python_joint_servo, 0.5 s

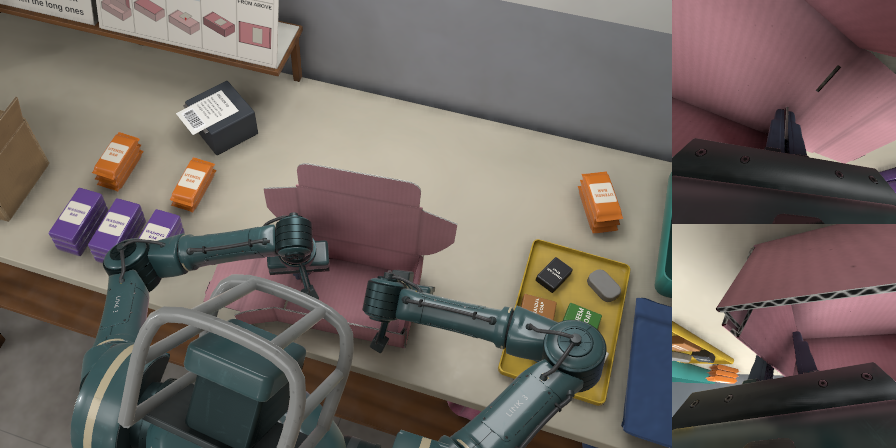R joints 94 34 -101 122 54 -88 85, 463 -115 45, 56 -12 -82, -5 98 -18, 25. L joints 67 29 -68 108 59 -106 91, 459 105 17, 22 9 -97, -37 93 0, 2. Torso joints 254. Base. Camera -224 -235 1305, 52 20 -83, 32 -95 -3
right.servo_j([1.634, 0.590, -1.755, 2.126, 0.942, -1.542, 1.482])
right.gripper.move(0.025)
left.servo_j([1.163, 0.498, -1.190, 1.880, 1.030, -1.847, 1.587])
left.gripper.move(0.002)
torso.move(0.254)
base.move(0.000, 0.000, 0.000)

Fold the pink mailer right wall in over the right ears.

right.servo_j([1.633, 0.558, -1.763, 2.102, 0.949, -1.572, 1.488])
right.gripper.move(0.011)
left.servo_j([1.149, 0.501, -1.201, 1.868, 1.023, -1.832, 1.579])
left.gripper.move(0.000)
torso.move(0.253)
